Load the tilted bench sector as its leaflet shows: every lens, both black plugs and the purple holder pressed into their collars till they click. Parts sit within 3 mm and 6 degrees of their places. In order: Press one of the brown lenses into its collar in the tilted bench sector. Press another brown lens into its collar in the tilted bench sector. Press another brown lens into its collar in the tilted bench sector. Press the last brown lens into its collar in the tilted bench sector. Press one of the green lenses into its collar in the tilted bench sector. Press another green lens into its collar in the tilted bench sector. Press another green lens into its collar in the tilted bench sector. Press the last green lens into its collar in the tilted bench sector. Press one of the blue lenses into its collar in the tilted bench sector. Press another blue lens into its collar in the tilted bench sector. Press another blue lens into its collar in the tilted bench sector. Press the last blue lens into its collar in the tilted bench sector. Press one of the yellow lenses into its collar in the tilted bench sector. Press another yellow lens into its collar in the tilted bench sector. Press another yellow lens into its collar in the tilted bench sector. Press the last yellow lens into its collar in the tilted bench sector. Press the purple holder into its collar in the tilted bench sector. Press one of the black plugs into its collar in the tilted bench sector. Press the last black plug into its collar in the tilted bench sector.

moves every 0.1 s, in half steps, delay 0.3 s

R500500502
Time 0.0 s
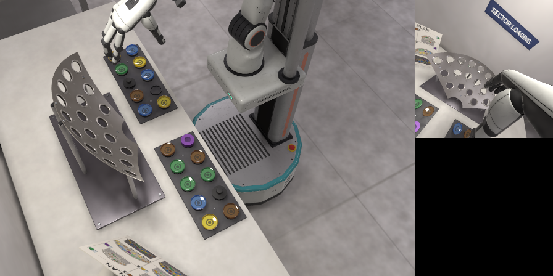C557 R445745493500600500412500452136t521485675i530648677m506649678r482650673l460647646e554702573

hold
Ri501500500m501500500r500485502l500497502
Ri503500500m502500500r501441491l502469509
Ri503500500m503500500r502417458l509424494
Rr503432425l510415454
Rr502471436l506448436
Rr501495468l501487452
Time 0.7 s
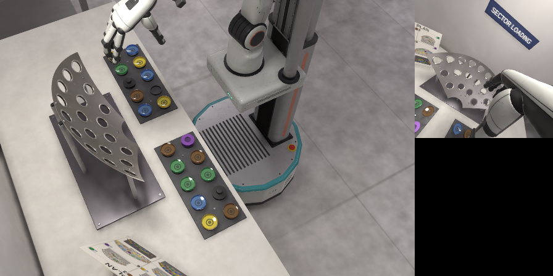C557 R445745493500600500412500452136t521485675i533648677m508649678r483586659l464606654e554702573

Rr501500493l500502483
Rr501500497l501501496
Rl501500497 B497504500
Rl501500497 B489512500
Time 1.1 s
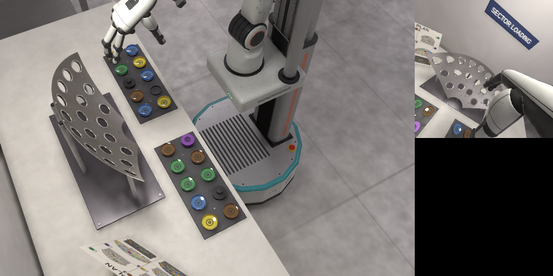C557 R445745493499600500412500452136t521484675i533648677m509649678r485557596l469554590e554702573

B479524500
R508496499i501500500l500501498 B470534500
B465539500
B464540500
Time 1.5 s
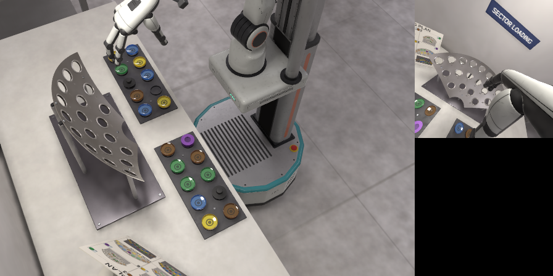C557 R451745491500600500412500452136t521484675i533648677m509649678r486557594l470554586e561702570

B467537500
B473530500
B482520500
B493508500
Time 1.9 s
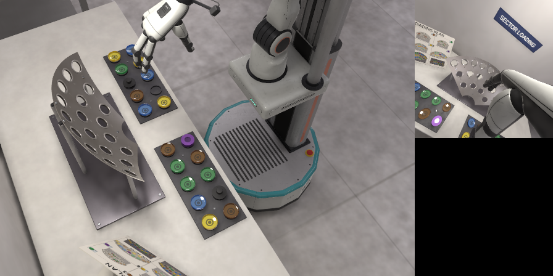C557 R471745484499600500412500452136t521484675i534648677m509649678r486557594l470555585e577702564

hold
hold
hold
hold
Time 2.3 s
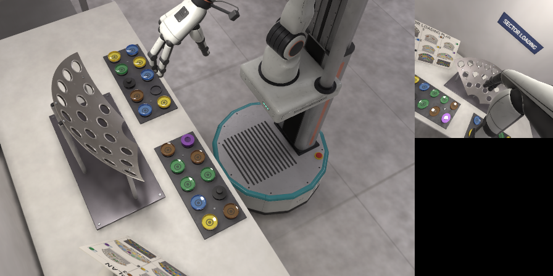C557 R480745481499600500412499452136t521484675i534648677m509649678r486557594l470555585e589702560

hold
hold
hold
R500504502
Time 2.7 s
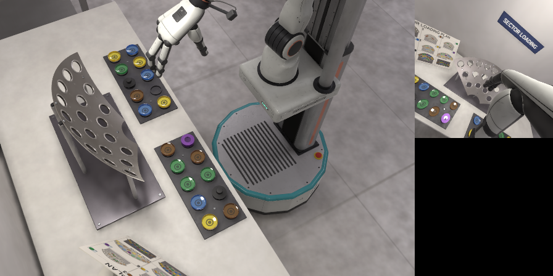C557 R480745481500600500412500452136t521484675i534648677m509649678r486557594l470555585e589702560

R500510502e500512500
R500518502e500522500
R500528500e500530500
R500534500e500536500
R500542502e500540500
R500548502e502542500
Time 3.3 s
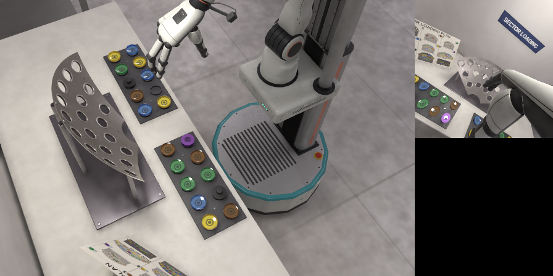C557 R480747481500600500412500452136t521484675i534648677m509649678r486557594l470555585e589704560

R500550502e502542502
R500544502e500542500
R500542502e500542500
R500540500e500540500
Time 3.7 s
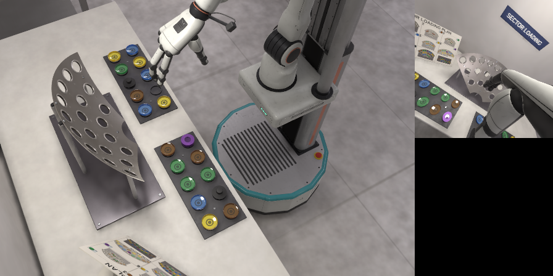C557 R480758481500600500412500452136t521484675i534648677m509649678r486557594l470555585e589715561

R500538500e500540500
R498536502e500540500
R500542502e500542500
R500540502e500542500
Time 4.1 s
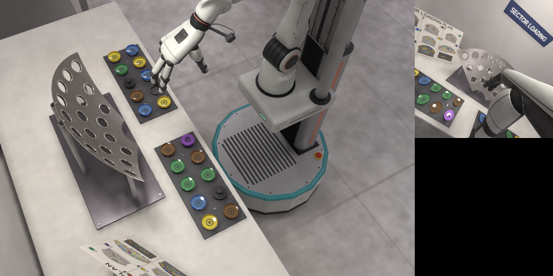C557 R480767481500600500412500452136t521484675i534648677m509649678r486557594l470555585e589722561

R500542502e500542500
R500538502e500540500
R500538500e500540500
R500540500e500540500
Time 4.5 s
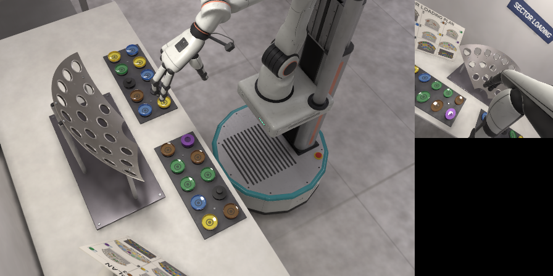C557 R480777481500600500412500452136t521484675i534648677m509649678r486557594l470555585e589733561

R500542502e500540500
R500538502e500540500
R500538502e500540500
R500538500e500540500
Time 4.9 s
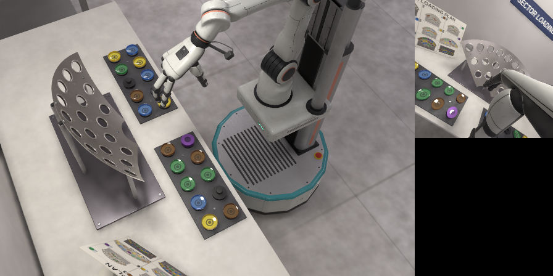C557 R480785481500600500412500452136t521484675i534648677m509649678r486557594l470555585e589740561

R500540500e500540500
R500536502e500540500
R500538502e500540500
R500538502e500540500
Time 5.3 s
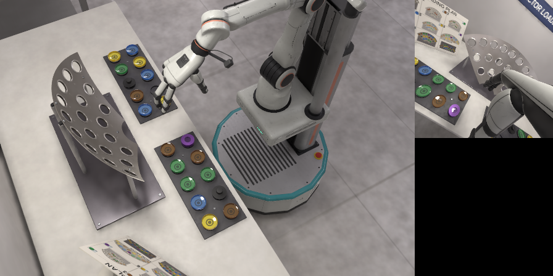C557 R480794481500600500412500452136t521484675i534648677m509649678r486557594l470555585e589749561

R500538500e500540500
R500538500e500540500
R500538502e500540500
R500540502e500540500
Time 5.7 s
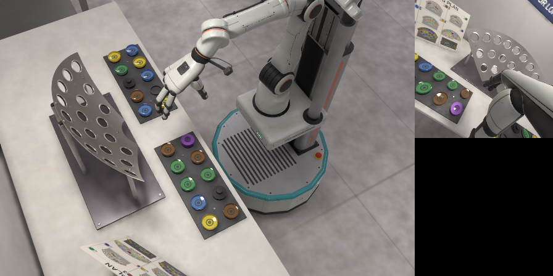C557 R480802481500600500412500452136t521484675i534648677m509649678r486557594l470555585e589758561

R500542502e500542500
R498538500e500542500
R498534500e498540498
R500528502e498538498
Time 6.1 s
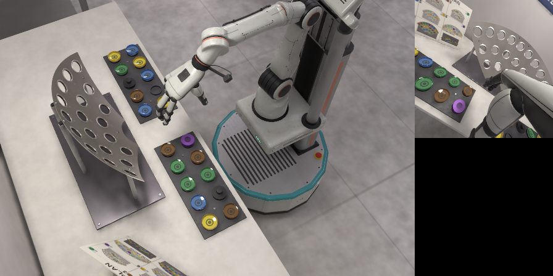C557 R480811481500600500412500452136t521484675i534648677m509649678r486557594l470555585e589766561

R500520502e500528500
R500510502e500516500
hold
hold
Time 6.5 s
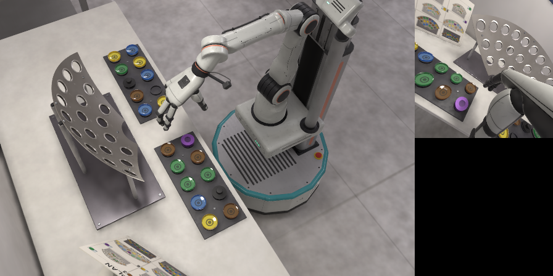C557 R480819481500600500412500452136t521484675i534648677m509649678r486557594l470555585e589777560

R509502480500496500500t500501500i500497501m500499500
R517504458500490500500t500506501i500490501m500493500
R521504446500480500500t500511501i500486501m500488500
R523504443500470500500t500515501i500489500m500488500
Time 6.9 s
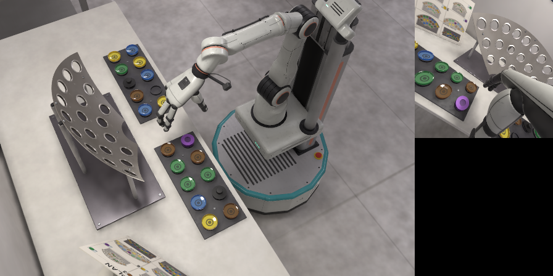C557 R480820481499600500412500452136t521484675i534648677m509649678r486557594l470555585e589777560

R523506445500466498500t500513500i500490499m500488500
R521506448498464498500t500512500i500489500m500488500
R520510450496464499500t500513500i500488500m500488500
R520514450496464499500t500513500i500487500m500488500
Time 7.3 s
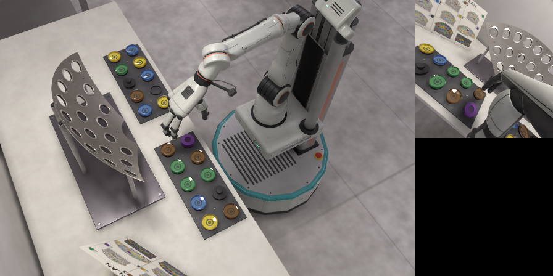C557 R485821468499600501422500437114t522499677i534633678m509636678r486557594l470555585e584776558

R522520450498466498500t500511500i500488500m500488500
R520528454498468500500t500510500i500495500m500488500
R513536467498476500500t500508500i500495500m500495500
R507536483498486498500t500502500i500496500m500495500
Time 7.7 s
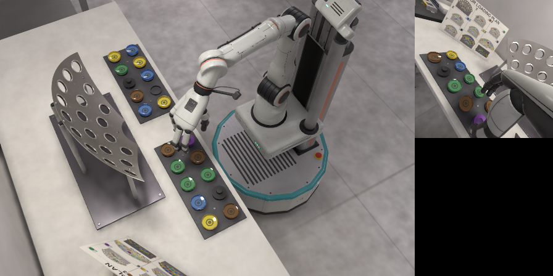C557 R489824457500600501443501418082t522515677i534616678m509620678r486557594l470555585e579776555

R503522495t500498500i500499500m500499500
Rt500505499i500497499m500495499r499500499l501500499
R500498502498500500500t500501500i500499500m500499500r499500500l501500500
Rt500504500i500497500m500498500l500500499
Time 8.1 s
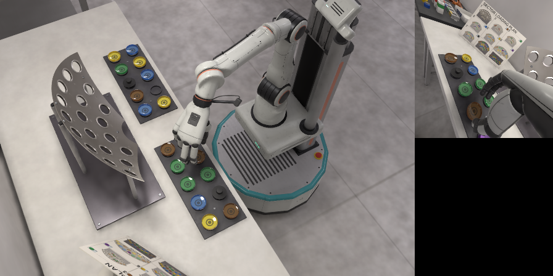C557 R492830450500600501456501410067t522523677i534610678m509612678r486557594l470555585e577775553

R498502502t500499500i500501500m500501500l500500501
R499512504498500500500i500501500l501500500
R499524506t500502500i500498500m500497500l501500500
R499530506t500504500i500496500m500496500
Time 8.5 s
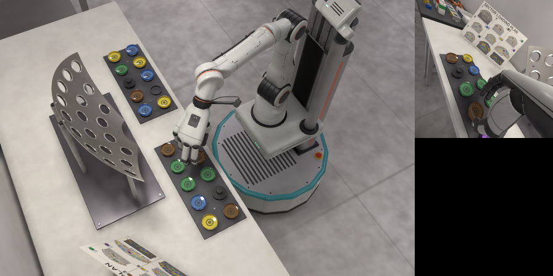C557 R492831450500600500456500410062t522525676i534608678m509608678r486557593l470555584e577775553

R499530504i500496500m500496500
R498524502t500504500i500496500m500496500
R500516502i500496500m500496500
R500508502t499503500i500496500m500496500
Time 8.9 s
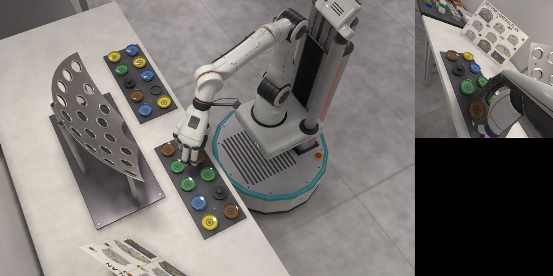C557 R492836451500600500456500410059t522526676i534606678m509606678r486557593l470555585e578776553

R500502502t499503500i500501500m500496500
Rt500499500i500501500m501500500
R500500502t501512498i499494499m500495498r500501498l500500498
Rt502527494i498486497m500488496r500500496l501500496
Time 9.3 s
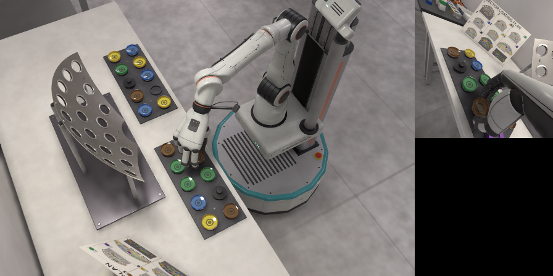C557 R492840451500600500456500410051t522529676i534602678m509602678r486557593l470555585e578776553

Rt503538489i498481496m499482494r500500496
Rr500500496l501501496
Rt504537489i498481495m499482494r500501496l501501496
Rr500501496
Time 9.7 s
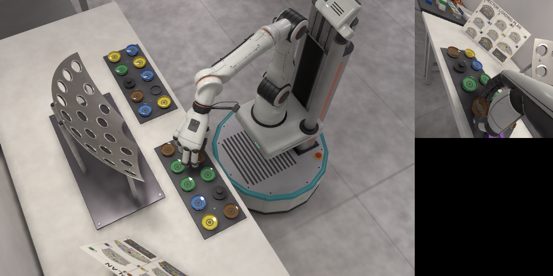C557 R492840451500600500456500410047t521532676i533601678m509600677r486557590l470556582e578776553

Rr500501496l500501497
R500498502r500501496l500501497
hold
Rr500501497l500501497
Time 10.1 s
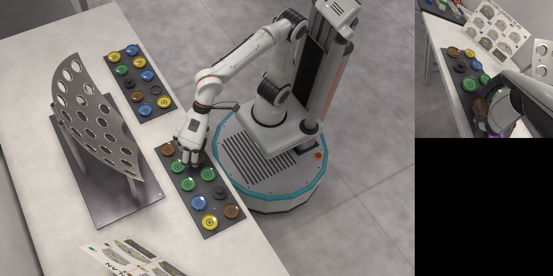C557 R492840451500600500456499410046t521533676i534600678m508600677r486557586l470557578e578776553

hold
Rr499502498l500501498
hold
R500488502498500502500
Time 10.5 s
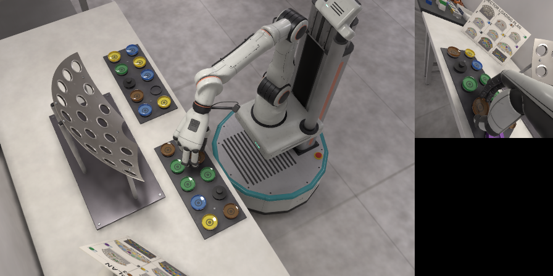C557 R492840451500600500456500410046t521533676i534600678m508600677r486558582l469558574e578776553

R498468502496498503500r500502499
R492444499491498506500
R483424493484498511500
R475416486478496514500
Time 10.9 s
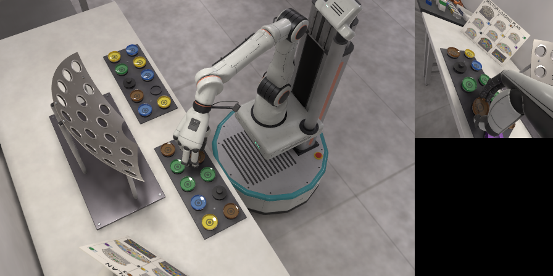C557 R492837451498600498456498410046t521533676i534600678m508600677r486560580l469559573e578776554

R466418481474494517500
R460426480473496519500
R460432479471496519500
R459436477471494521500
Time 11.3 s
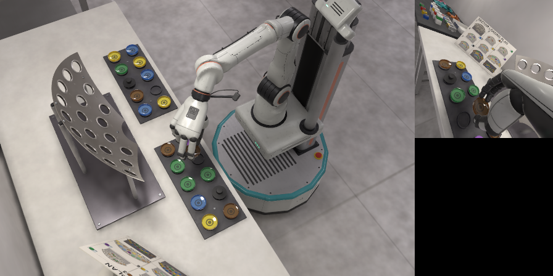C557 R486820447489598483460480410046t521533676i534600678m508600677r486561580l469559572e580776555

R457442475471494521500
R455446475469496520500
R455448473469496520500
R452450472471496519500
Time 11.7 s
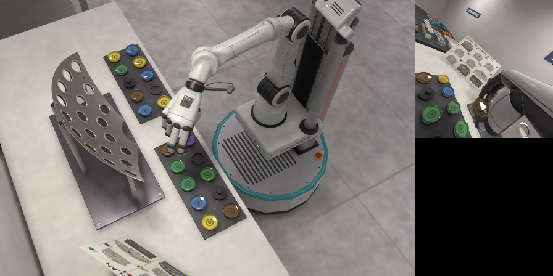C557 R476805441476590463469457415046t521533676i534600678m508600677r486561580l469559572e580776554

R450452468469496522500
R445454463469496522500
R440456458469496520500
R439464452471496519500
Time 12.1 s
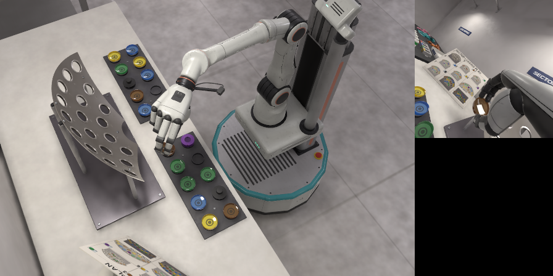C557 R467794434467578446478439424046t521533676i534600678m508599677r486561580l469559572e577775552

R440474447475496519500
R449486450478498514500
R465502461485500509500
R481506475
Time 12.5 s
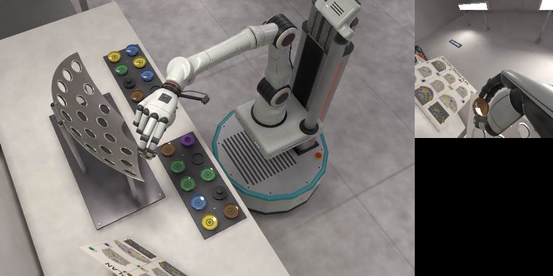C557 R454784423460560431491422438046t521533676i534600678m508599677r486561580l469559572e567776546

R494504489
R500498500496500501500
hold
hold
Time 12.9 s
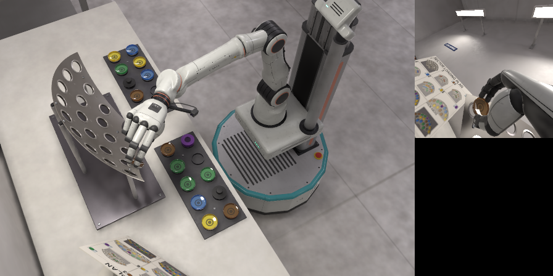C557 R447784415457552426495417444046t521533676i534600678m508599677r486561580l469559572e557777539

R499504496
R494508489
R491510485
R494508487
